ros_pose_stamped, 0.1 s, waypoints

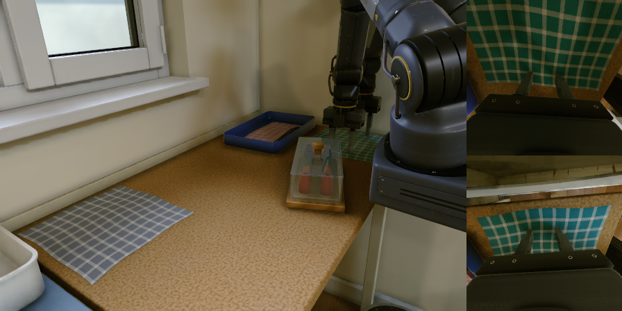R 385 -314 21, 0 0 -100, -99 -13 0, 46. L 361 -128 20, 0 0 -100, -99 -13 0, 46. Base. Camera -67 794 397, 64 -67 -37, -73 -68 -4
right_pose: {position: {x: 0.3850, y: -0.3141, z: 0.0209}, orientation: {x: 0.753, y: -0.658, z: -0.001, w: 0.002}}
right_gripper: {position: 0.0456}
left_pose: {position: {x: 0.3605, y: -0.1282, z: 0.0197}, orientation: {x: -0.753, y: 0.658, z: 0.000, w: 0.001}}
left_gripper: {position: 0.0463}
base: {forward: 0.0000, left: 0.0000, turn_left: 0.000}

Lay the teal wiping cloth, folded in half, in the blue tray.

right_pose: {position: {x: 0.3890, y: -0.3135, z: 0.0132}, orientation: {x: 0.753, y: -0.658, z: -0.002, w: 0.001}}
left_pose: {position: {x: 0.3610, y: -0.1280, z: 0.0113}, orientation: {x: -0.753, y: 0.658, z: 0.000, w: 0.001}}
base: {forward: 0.0004, left: -0.0007, turn_left: 0.000}
